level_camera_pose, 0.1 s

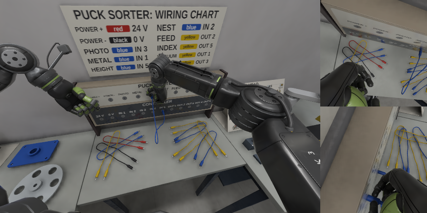R -48 343 483, -66 68 33, 74 65 16, 1, tips 15 35 106, 18 56 109, 7 45 63, -10 43 56, -22 42 51. L -216 266 304, 84 49 -24, 34 -82 -46, 13, tips 17 -27 107, 17 -67 108, 6 -43 74, -10 -40 66, -22 -39 60. Base. Head 13 40. Camera 599, 0 64 77, 100 0 0
R488586371434568533574565516001t500500500i500500500m500500500r500500500l500500500 L446567326584549476534418454013t500500500i500500500m500500500r500500500l500500500 B500500500 E500500

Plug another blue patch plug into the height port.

R488585373434567533574565516000t505517490i504482487m500499501 Li499500500r500500499
